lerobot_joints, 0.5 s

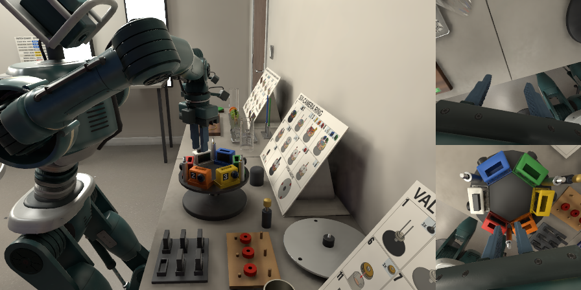R joints 117 16 -107 106 -67 75 38, 380 -8 196, 1 1 -100, 71 -71 0, 24. L joints 134 76 -125 124 -77 92 14, 349 330 197, 0 0 -100, -51 -86 0, 62. Torso joints 411. Base. Camera 424 -774 505, 1 93 -37, 100 -2 -2
{"right_j1.pos": 117.4, "right_j2.pos": 16.1, "right_j3.pos": -106.8, "right_j4.pos": 105.5, "right_j5.pos": -66.6, "right_j6.pos": 75.3, "right_j7.pos": 37.5, "right_grip.pos": 22, "left_j1.pos": 134.3, "left_j2.pos": 76.4, "left_j3.pos": -124.6, "left_j4.pos": 123.7, "left_j5.pos": -77.0, "left_j6.pos": 91.9, "left_j7.pos": 13.9, "left_grip.pos": 57, "t1.pos": 411.0, "forward.pos": 0.0, "left.pos": 0.0, "turn_left.pos": 0.0}

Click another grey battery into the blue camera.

{"right_j1.pos": 114.8, "right_j2.pos": 42.2, "right_j3.pos": -111.8, "right_j4.pos": 120.0, "right_j5.pos": -76.5, "right_j6.pos": 77.2, "right_j7.pos": -2.5, "right_grip.pos": 22, "left_j1.pos": 134.4, "left_j2.pos": 76.5, "left_j3.pos": -124.6, "left_j4.pos": 123.7, "left_j5.pos": -77.1, "left_j6.pos": 92.0, "left_j7.pos": 13.9, "left_grip.pos": 57, "t1.pos": 410.9, "forward.pos": -0.2, "left.pos": 0.0, "turn_left.pos": 0.0}
